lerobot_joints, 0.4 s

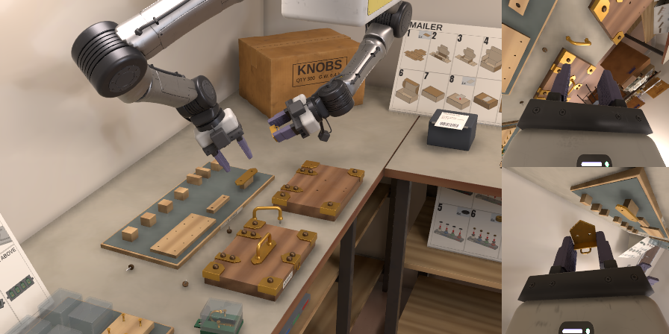R joints 2 45 -84 113 -63 -50 62, 221 -118 925, 77 41 -49, -63 62 -46, 35. L joints 53 52 -115 124 68 -50 -161, 179 176 973, -41 -30 -86, -70 -50 50, 46. Torso joints 587. Base. Camera -539 1464 1648, 42 -80 -43, -89 -46 -1
{"right_j1.pos": 1.6, "right_j2.pos": 45.1, "right_j3.pos": -84.0, "right_j4.pos": 113.2, "right_j5.pos": -62.7, "right_j6.pos": -50.3, "right_j7.pos": 62.3, "right_grip.pos": 37, "left_j1.pos": 53.5, "left_j2.pos": 51.9, "left_j3.pos": -115.0, "left_j4.pos": 124.4, "left_j5.pos": 67.6, "left_j6.pos": -50.2, "left_j7.pos": -161.2, "left_grip.pos": 49, "t1.pos": 586.9, "forward.pos": 0.0, "left.pos": 0.0, "turn_left.pos": 0.0}

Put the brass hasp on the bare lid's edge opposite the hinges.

{"right_j1.pos": 2.4, "right_j2.pos": 45.6, "right_j3.pos": -86.5, "right_j4.pos": 109.1, "right_j5.pos": -89.4, "right_j6.pos": -47.5, "right_j7.pos": 73.1, "right_grip.pos": 27, "left_j1.pos": 51.2, "left_j2.pos": 46.2, "left_j3.pos": -108.2, "left_j4.pos": 116.4, "left_j5.pos": 92.6, "left_j6.pos": -45.0, "left_j7.pos": -164.9, "left_grip.pos": 49, "t1.pos": 587.1, "forward.pos": 0.0, "left.pos": 0.0, "turn_left.pos": 0.0}
